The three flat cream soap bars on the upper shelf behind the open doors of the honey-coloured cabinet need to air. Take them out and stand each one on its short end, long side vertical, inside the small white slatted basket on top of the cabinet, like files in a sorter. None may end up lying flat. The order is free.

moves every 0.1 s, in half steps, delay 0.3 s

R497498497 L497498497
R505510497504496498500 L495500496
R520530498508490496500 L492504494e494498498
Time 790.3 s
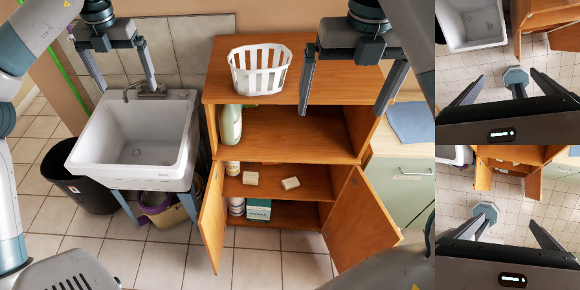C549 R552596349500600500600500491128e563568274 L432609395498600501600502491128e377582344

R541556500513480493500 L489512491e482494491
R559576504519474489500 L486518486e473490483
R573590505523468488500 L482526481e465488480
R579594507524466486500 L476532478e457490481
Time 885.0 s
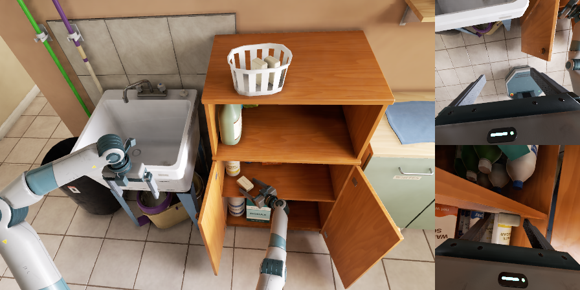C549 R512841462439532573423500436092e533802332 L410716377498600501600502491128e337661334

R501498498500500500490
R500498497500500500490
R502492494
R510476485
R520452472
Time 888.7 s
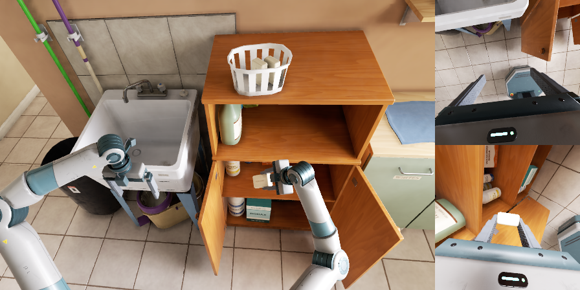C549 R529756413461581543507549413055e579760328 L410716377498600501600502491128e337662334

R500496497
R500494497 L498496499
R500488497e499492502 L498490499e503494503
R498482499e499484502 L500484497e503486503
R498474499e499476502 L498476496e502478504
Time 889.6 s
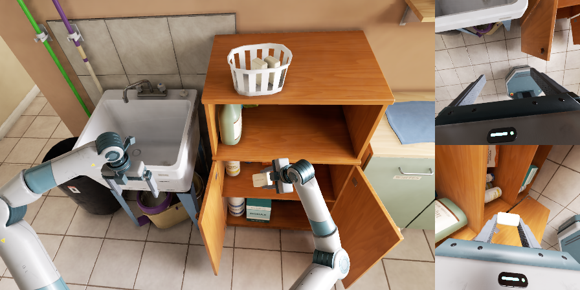C549 R528753413461581543507549413055e579757328 L410713377498600501600502491128e338659334

R498438499e496444505 L500440497e505450504
R498436499e496444505 L500438497e505448504
R498438499e497444503 L500440497e503448503
R498444499e499448502 L498446499e502450504
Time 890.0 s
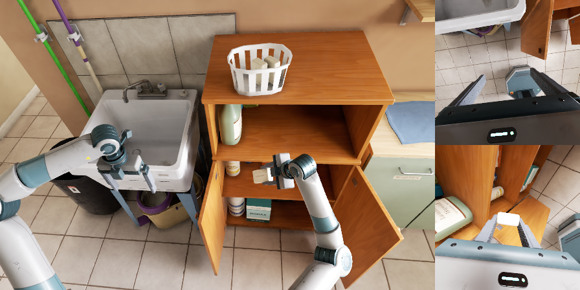C549 R529745413461581543507549413055e579750328 L410705377498600501600502491128e338652334

R500444497e499448502 L497446497e502450504
R500444497e499450502 L497446497e502450504
R500444497e497448503 L500446497e503450503
R497448497e497452503 L500448497e502452504
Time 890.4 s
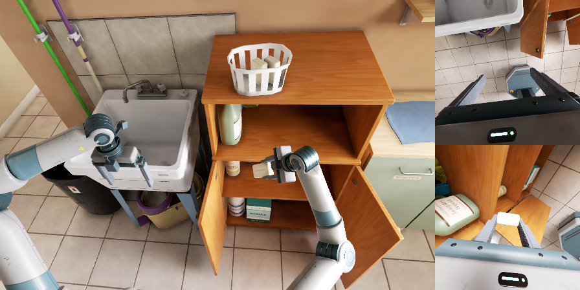C549 R528735413461581543507549413055e579740328 L410694377498600501600502491128e338642334

R497446497e497450503 L500448497e503452505
R498448499e499450502 L498450499e502452504
R500448497e499450502 L497450497e502452504
R500446497e499450502 L497448497e502452504
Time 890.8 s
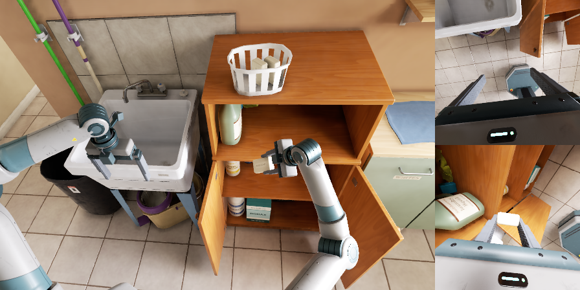C549 R529725413461581543507549413055e579731328 L410685377498600501600502491128e338633334

R500446497e497450503 L500448497e502452504
R498446499e497450503 L500448497e503452505
R498448499e497450503 L500450497e503452505
R497448497e499452502 L498450499e502452504
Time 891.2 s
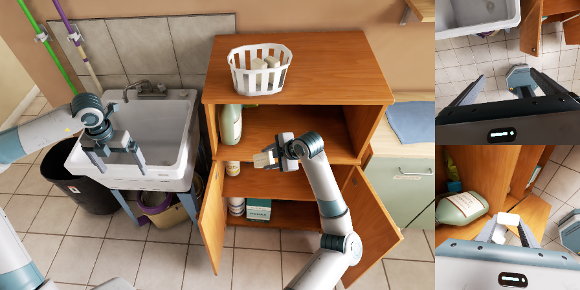C549 R529717413461581543507549413055e579722328 L410676377498600501600502491128e338624334

R498448496e499452502 L497450497e502452504
R498448496e499452502 L497450497e502452504
R500444497e497448503 L498446496e503450503
R498444499e497448503 L500446497e505450504
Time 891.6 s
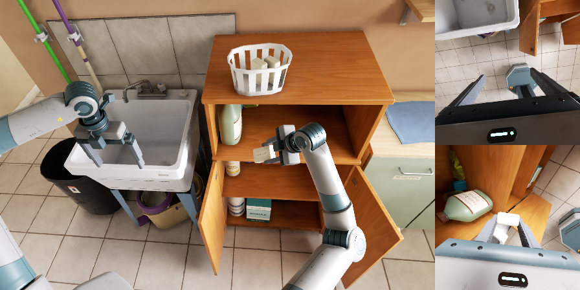C549 R528708413461581543507549413055e579713328 L410668377498600501600502491128e338616334

R498446499e497450503 L500448497e503452505
R498448499e497452503 L498450499e503452505
R498446499e497450503 L497448497e503452505
R500446497e497450503 L497448497e502452504
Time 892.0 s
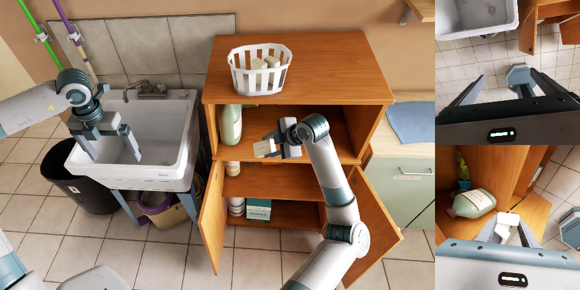C549 R529699413461581543507549413055e579704328 L410659377498600501600502491128e338607334

R498448496e499450502 L498448496e502452504
R498446496e499450502 L500448497e503452505
R497446497e497450503 L500448497e503452505
R498444499e497448503 L498446499e503452505
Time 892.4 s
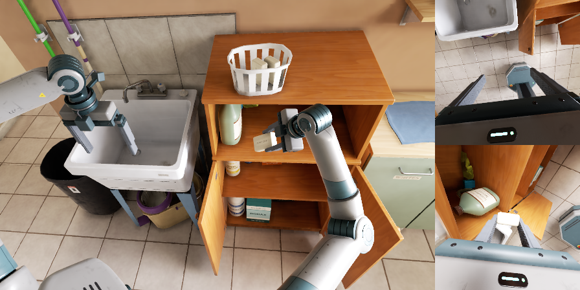C549 R529690413461581543507549413055e579695328 L410650377498600501600502491128e338598334

R498446499e497450503 L497448497e503452505
R500446497e497450503 L497448497e502452504
R498448496e499452502 L498452496e502452504
R498448496e499452502 L498450496e503452505
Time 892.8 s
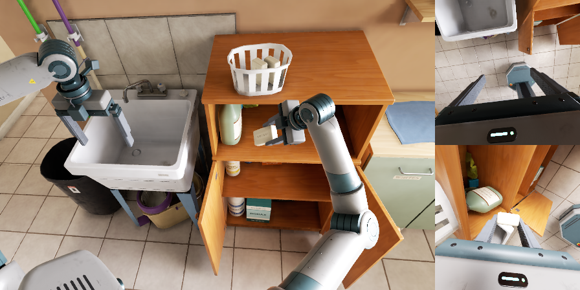C549 R528681413461581543507549413055e579686328 L410641377498600501600502491128e338589334

R500446497e497450503 L500448497e503452505
R498446499e497450503 L498448499e503452505
R498446499e497450503 L498448499e503452505
R497448497e497450503 L497450497e503452505
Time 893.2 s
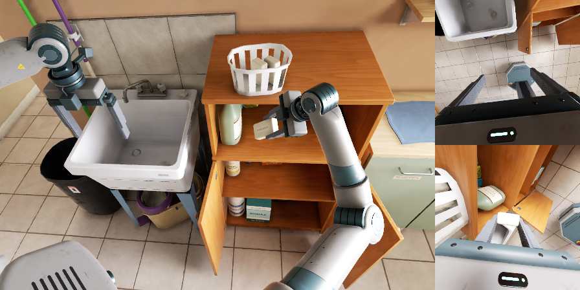C549 R529672413461581543507549413055e579678328 L410632377498600501600502491128e338580334

R498448496e499452502 L498450496e502452504
R498452496e497454500 L498454496e502454504
R500458497e498458499 L498460496e501456506
R498468499e498466499 L497468497e502466507
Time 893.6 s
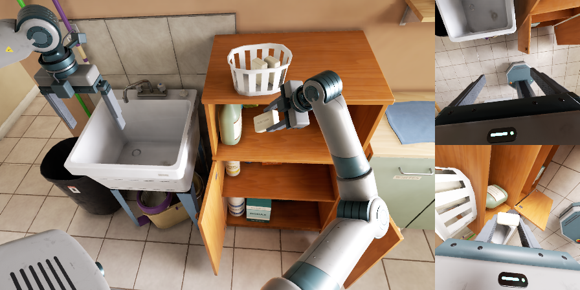C549 R529664413461581543507549413055e579669328 L410624377498600501600502491128e338571334

R498476499e497478500 L498476499e502476507
R497484497e496490502
Re497494503
L498496496
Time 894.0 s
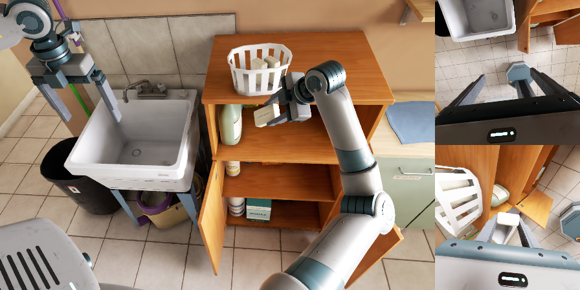C549 R529657413461581543507549413055e580660328 L410617377498600501600502491128e337562334

R500494497
hold
hold
hold
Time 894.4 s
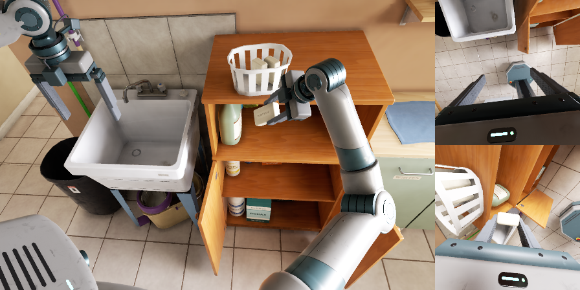C549 R528656413461581543507549413055e580660328 L410616377498600501600502491128e337562334

R497494497 L498494499
R497486497e497490503 L498486499e503490505
R497470497e497474503 L497472497e503476505
R498454496e497460503 L498458496e503460505
R498442496e496448505 L498444496e505452504
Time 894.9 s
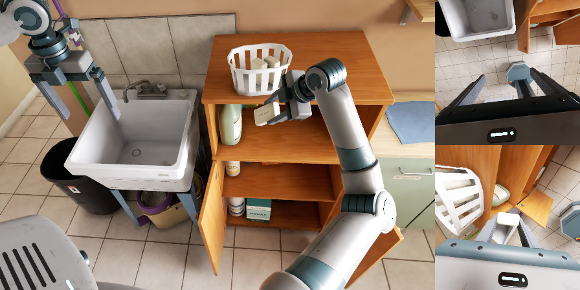C549 R529656413461581543507549413055e580660328 L410616377498600501600502491128e337562334

R498434496e497442507 L498436496e507448503
R500440497e495446506 L498440496e505450504
R500442497e496448505 L498444496e503450505
R498444499e497448503 L498448499e503450505
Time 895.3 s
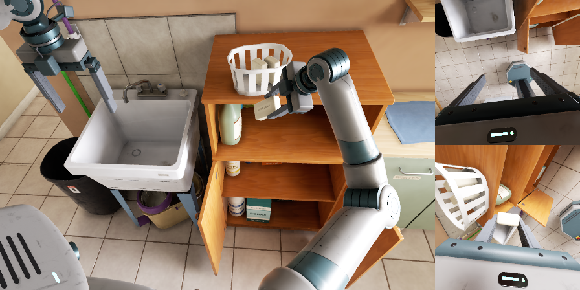C549 R528648413461581543507549413055e580653328 L410608377498600501600502491128e337555334

R497444497e497448503 L498448499e503450505
R497446497e497448503 L497448497e503452505
R498444496e497450503 L498446496e503452505
R498446496e497450503 L498448496e503452505
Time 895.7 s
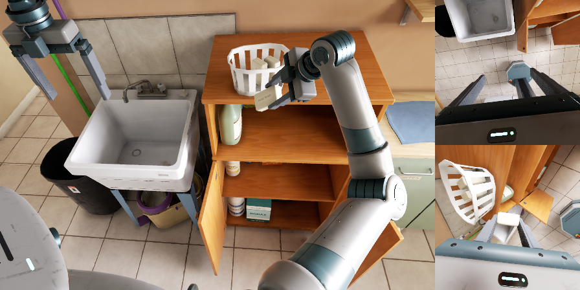C549 R529638413461581543507549413055e579644328 L410598377498600501600502491128e338546334

R498446496e497450503 L498448496e503452505
R498448496e497450503 L498450496e503452505
R500450497e497452503 L498450496e503452505
R498456499e497456500 L497458497e502454507
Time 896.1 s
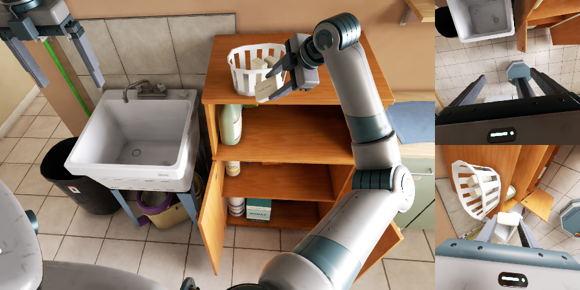C549 R529629413461581543507549413055e579635328 L410589377498600501600502491128e338537334

R498468499e498466499 L497470497e502464507
hold
hold
hold
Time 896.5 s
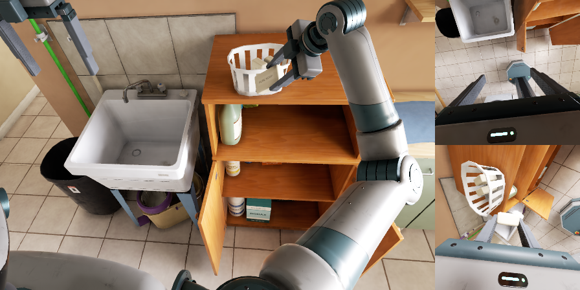C549 R529621413461581543507549413055e579626328 L410581377498600501600502491128e338528334

hold
R498494496
hold
R497488503503498497500
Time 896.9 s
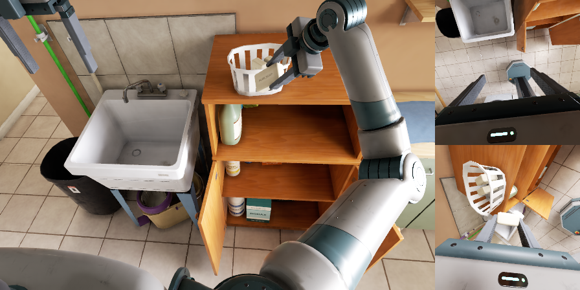C549 R529621413461581543507549413055e580624328 L410581377498600500600502491128e337526334

R498470519506496492500e500458516
R497450542509492482500e489434532
R498432563513488474500
R495426580511484468500
R492430593507484462500
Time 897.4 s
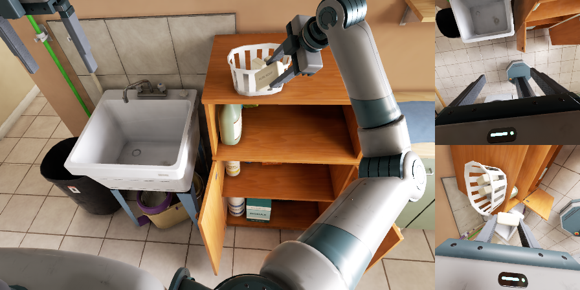C549 R529618416463582544510550414055e580618330 L410580377498600501600502491128e337526334

R487444602503486461500 L497498497
R480466602497488459500
R472486596494492459500
R465502582493494458500
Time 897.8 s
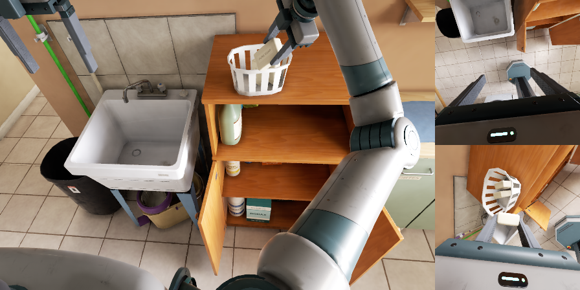C549 R528608428472585545526551418055e572607339 L410580377498600501600502491128e337526334

R463510565493496458500
R462510547493496461500
R464504532494496462500
R467496522494494462500
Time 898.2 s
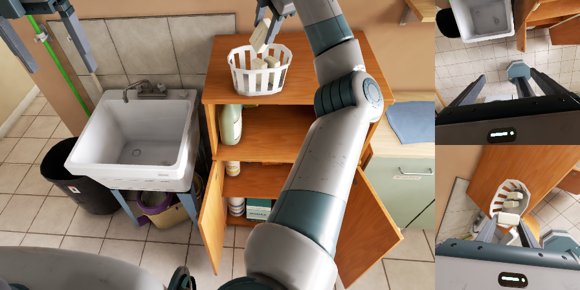C549 R524605446491591540542540418055e554591352 L410580377498600501600502491128e337525334

R470490515495494465500
R477488510493494471500
R483488505492494475500
R488494503492494478500
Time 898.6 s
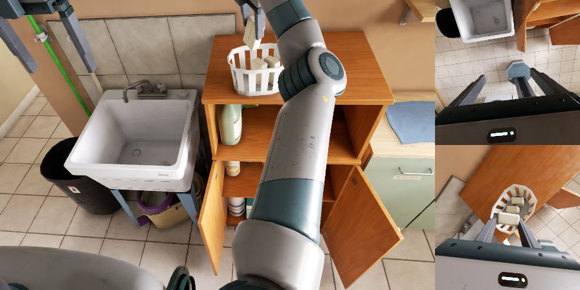C549 R518606453511593535552525418055e538583358 L410580377498600501600502491128e337525334

R490498500492494481500
R490508500491496482500
R493516499493496484500
R496530499494498488500
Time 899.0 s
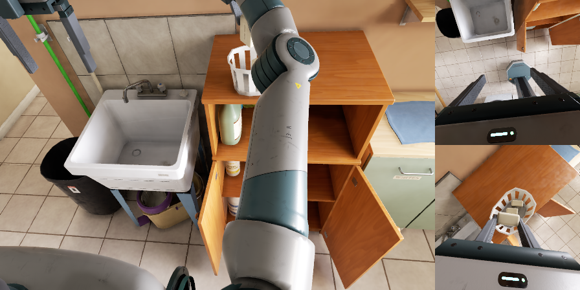C549 R514605455525592531558511419055e525577360 L410580377498600501600502491128e337525334

R498534499496498492500
R503526497
hold
hold
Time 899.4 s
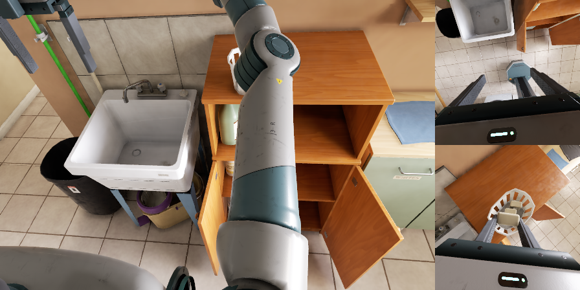C549 R513608456533590527561502421055e518576362 L409580377498600501600502491128e337525334

hold
hold
hold
hold
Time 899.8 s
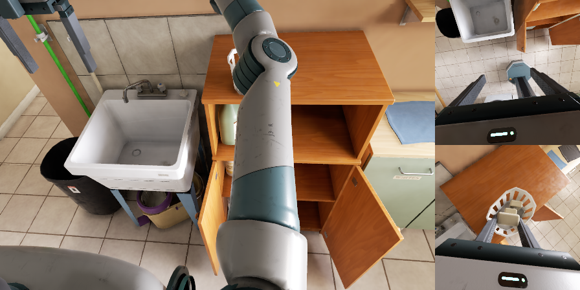C549 R513611457535590526561500421055e517578362 L410580377498600501600502491128e337525334

R502498491
R503498490
hold
hold
hold
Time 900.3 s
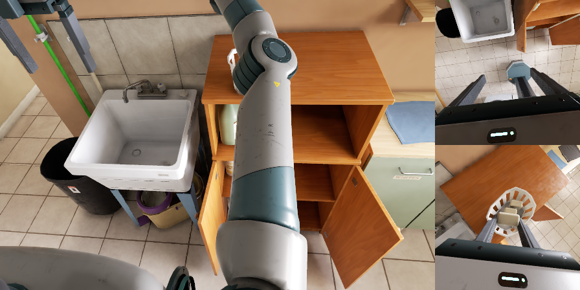C549 R513611456535590526561500421055e517578362 L409580377498600501600502491128e337525334

hold
R501500496
R503520503497498503500
R507546508494498508500
R507568508490498512500
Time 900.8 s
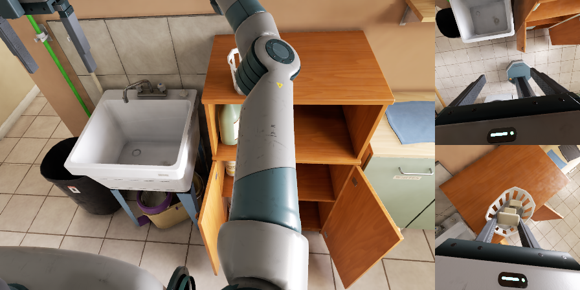C549 R513612456535590526561500421055e519579362 L410580377498600501600502491128e337525334

R508580506487500516500
R504586501
R504588495
R502584494500500503500
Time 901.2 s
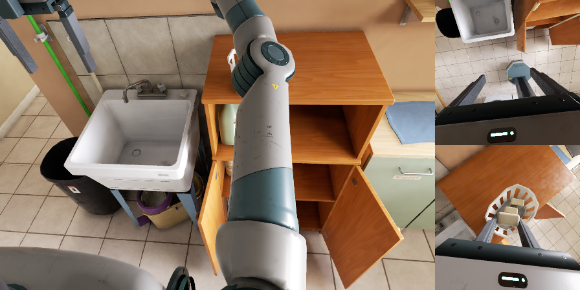C549 R514618458531592523562499421055e516581362 L410580377498600501600502491128e337525334

R505578494
R505566494e504534501
R503552493
R502536494
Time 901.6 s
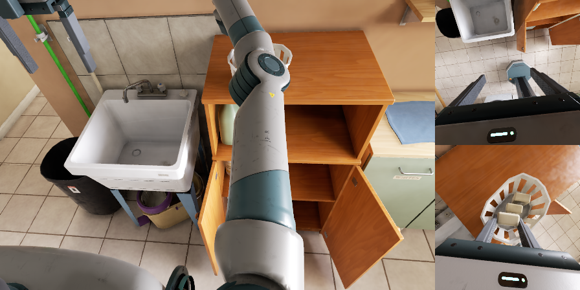C549 R514634459527594520562499421055e516589363 L409580377498600501600502491128e337525334

R501528496
R499522494
R499518494
hold
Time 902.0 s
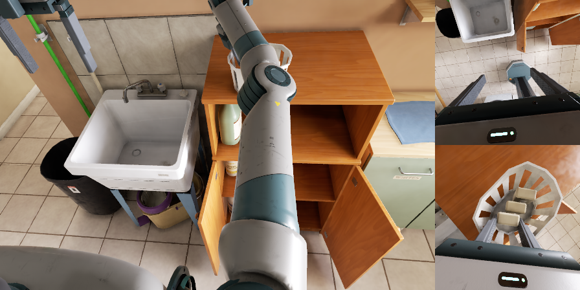C549 R515644459526595520562500421055e519595363 L410580377498600501600502491128e337525334

R502502494
hold
hold
R501498496
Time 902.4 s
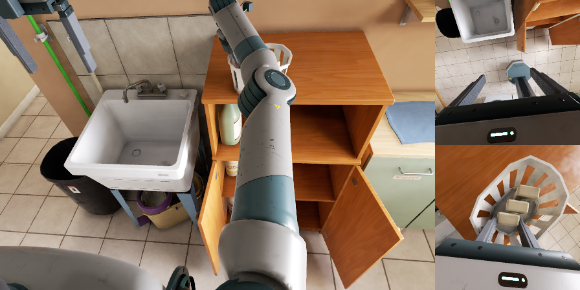C549 R515648459526595520562500421055e519597363 L410580377498600501600502491128e337525334

hold
hold
R502498494
hold
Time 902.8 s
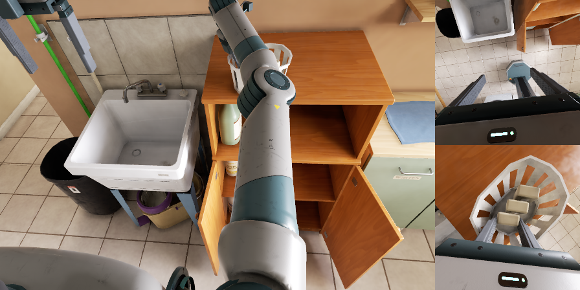C549 R515648459526595520562500421055e519597363 L409580377498600501600502491128e337525334

hold
hold
hold
R501498493500500500514
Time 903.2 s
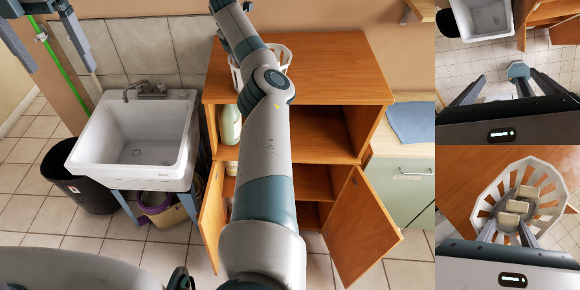C549 R515648459526595520562500421055e519597363 L410580377498600501600502491128e337525334

R501498493500500500509
hold
R502486494
R502468494
R502444494
R502424494
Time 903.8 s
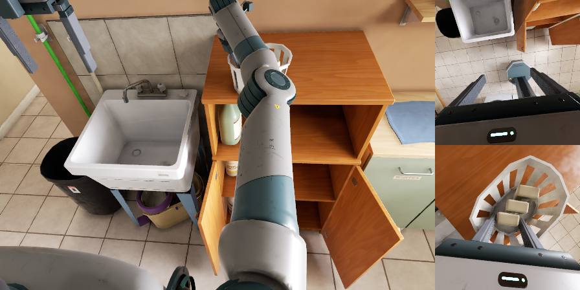C549 R515648459526595520562500421064e519597363 L410580377498600501600502491128e337525334

R502404494
R503384493500500500540
R501384486503500497540
R500398474506500492540
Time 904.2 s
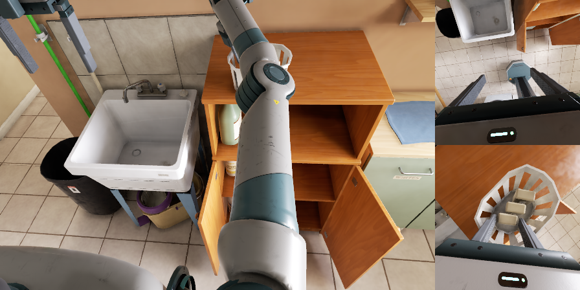C549 R515640459526595520562500421064e518592363 L410580377498600501600502491128e337525334

R501416467509500489524
R504432463510500488500
R507446459511500486500e555500493
R506464464508500486500
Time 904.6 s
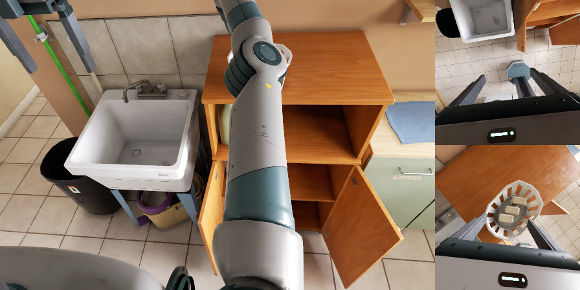C549 R515621458527594521562500421116e514580363 L409580377498600501600502491128e337525334

hold
hold
R498498496500500500500
hold
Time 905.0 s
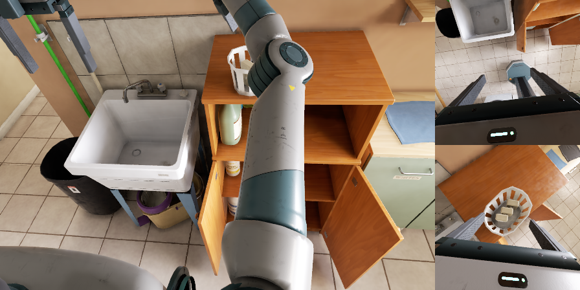C549 R516610452535589528562500421128e526580361 L410580377498600501600502491128e337525334

hold
R502498494
hold
hold
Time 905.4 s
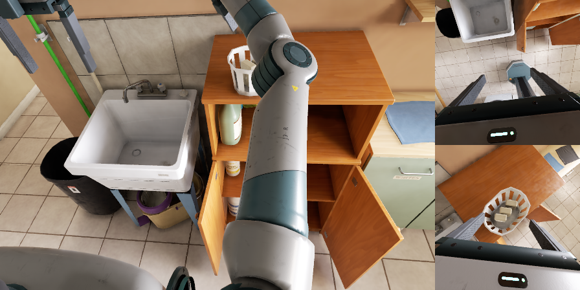C549 R515610452536589528562499421128e526580361 L410580377498600501600502491128e337525334

hold
hold
hold
hold
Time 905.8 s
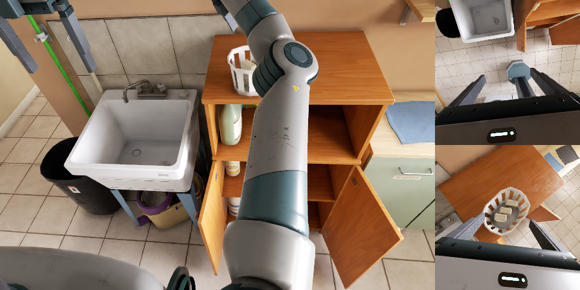C549 R516610451536589528562499421128e527580361 L410580377498600501600502491128e337525334

hold
hold
hold
hold
